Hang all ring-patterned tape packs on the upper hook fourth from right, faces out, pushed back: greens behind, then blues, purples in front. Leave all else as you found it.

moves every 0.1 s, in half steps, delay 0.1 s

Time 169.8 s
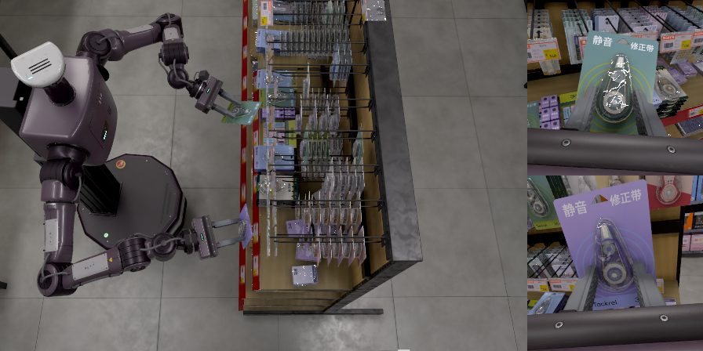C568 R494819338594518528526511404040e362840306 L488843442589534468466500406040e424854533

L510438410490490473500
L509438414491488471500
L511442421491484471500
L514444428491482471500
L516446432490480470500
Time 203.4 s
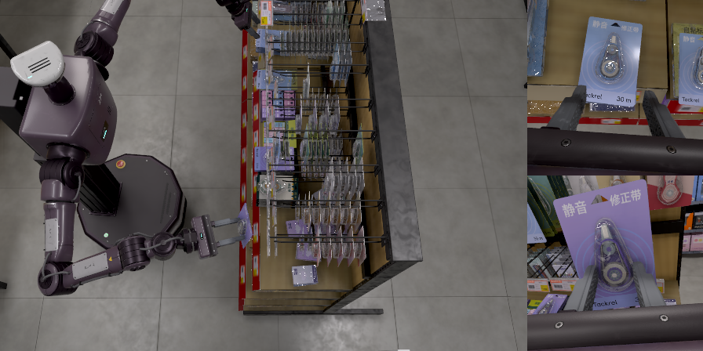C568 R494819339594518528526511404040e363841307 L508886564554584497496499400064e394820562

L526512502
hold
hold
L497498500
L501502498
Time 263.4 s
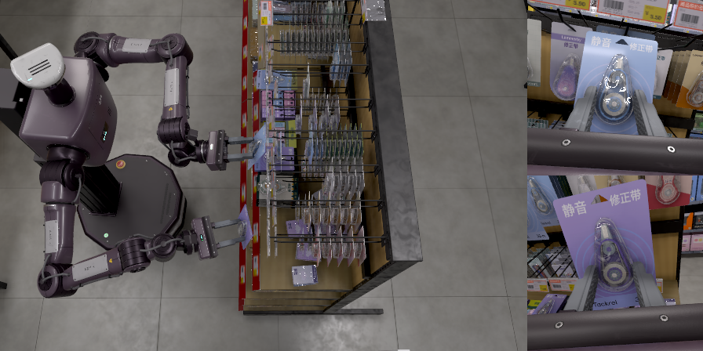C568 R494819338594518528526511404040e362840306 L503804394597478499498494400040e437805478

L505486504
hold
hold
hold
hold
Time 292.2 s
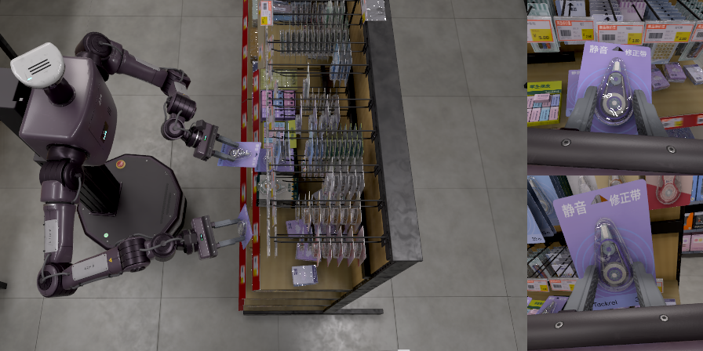C568 R494819338594518528526511404040e362840306 L487847410592535482481500402040e433862494

L510430483493496462500
L514438485495496464500
L515442486496494465500
L517444488495492464500
L514446485495492464500
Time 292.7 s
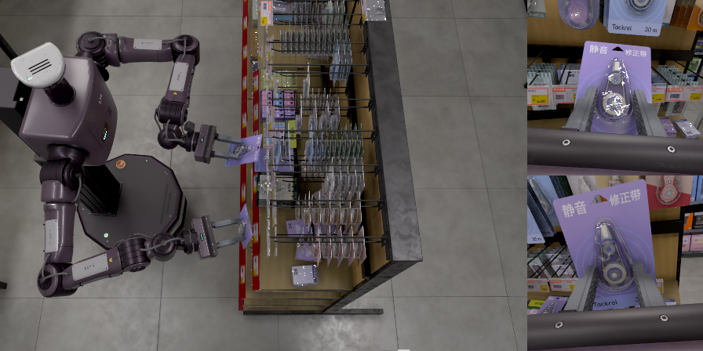C568 R494819338594518528526511404040e362840306 L491830404599500486486501401040e441825497

L514446488495492464500
L511446488495492464500
L512444487496492465500
L522438481497492470500
L529432477497494478500
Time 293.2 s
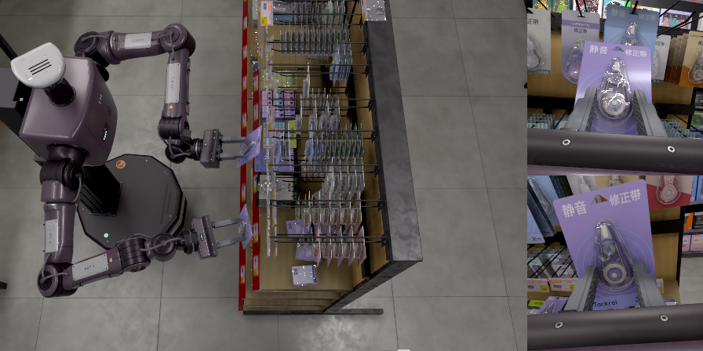C568 R494819338594518528526511404040e362840306 L496815400594466494494500400040e437803484

L528436479498498486500
L521450485
L509472494
hold
hold
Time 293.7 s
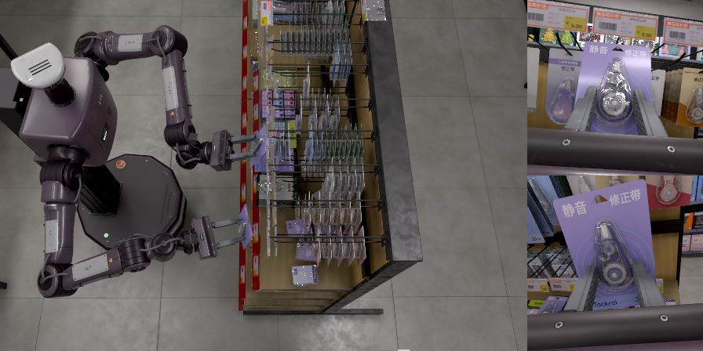C568 R494819338594518528526511404040e362840306 L502802395591458497496499400040e434797479

hold
L501492498e495496484
L504484495
L504482495
L504484498
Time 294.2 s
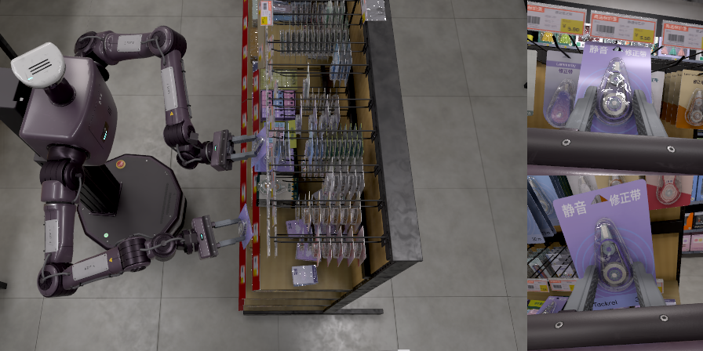C568 R494819338594518528526511404040e362840306 L503800394591458496496499400040e433796477

L506492499500502500500
L509500502
L510502503
L512504504
L513506502
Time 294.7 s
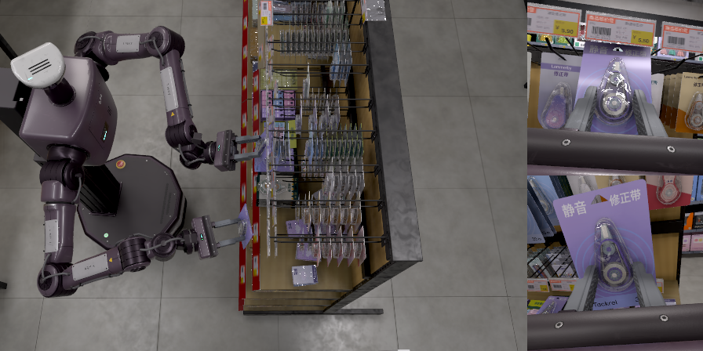C568 R494819338594518528526511404040e362840306 L506800393591458496495499400040e432795476

L513504502
hold
L499500504
hold
hold
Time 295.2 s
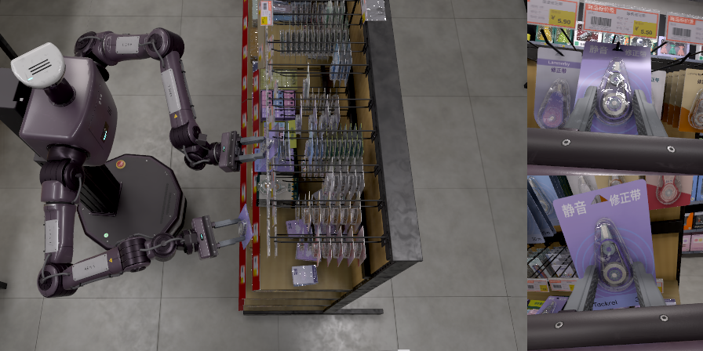C568 R494819338594518528526511404040e362840306 L509801393591458496495499400040e432795475

L502500504499498494500
L505502506500498490500
L508504506500498487500
L508502506500496487500
L510502507500496487500
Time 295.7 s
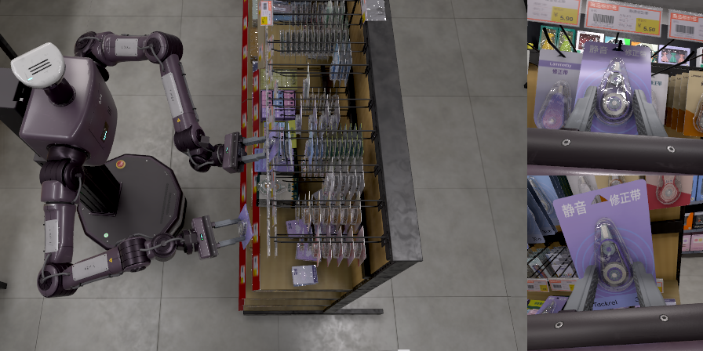C568 R494819338594518528526511404040e362840306 L511802394586450498497499400040e431795471

L510504507498498489500
L514504505500498490500e503516480
L518504506500496490500e501520478
L519502504498496489500e496522472
L515498504498498489524e499522474
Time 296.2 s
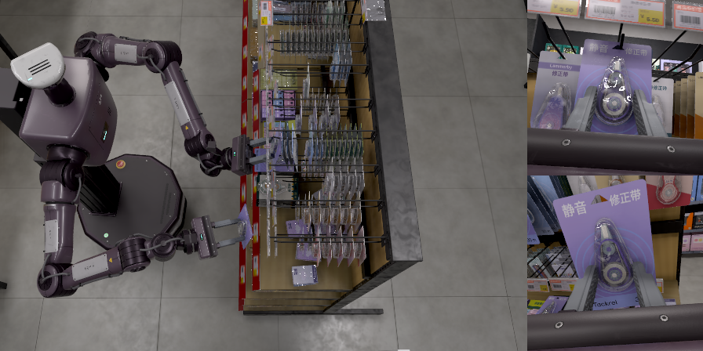C568 R494819338594518528526511404040e362840306 L517803394580440500500499400040e430799465

L508498503499498494500
hold
hold
hold
hold
